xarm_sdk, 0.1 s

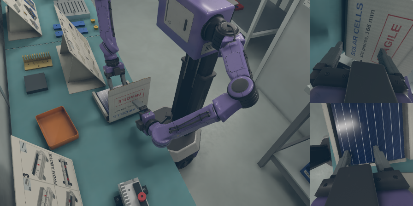R 439 -12 894, 2 43 -90, 100 -4 0, 61. L 460 216 950, -5 -94 -35, -2 -35 94, 94. Base. Camera 848 800 1820, -42 -51 -75, -83 54 10
right.set_servo_cartesian([438.7, -12.4, 893.7, 179.9, -25.5, 87.7])
right.set_gripper_position(547)
left.set_servo_cartesian([460.1, 215.9, 950.5, 110.5, 0.1, -2.9])
left.set_gripper_position(847)
base.move(0.0, 0.0, 0.0)

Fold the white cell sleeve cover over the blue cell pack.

right.set_servo_cartesian([438.5, -12.9, 887.7, 179.8, -25.2, 87.8])
right.set_gripper_position(549)
left.set_servo_cartesian([461.7, 199.4, 929.7, 107.4, 0.3, -2.4])
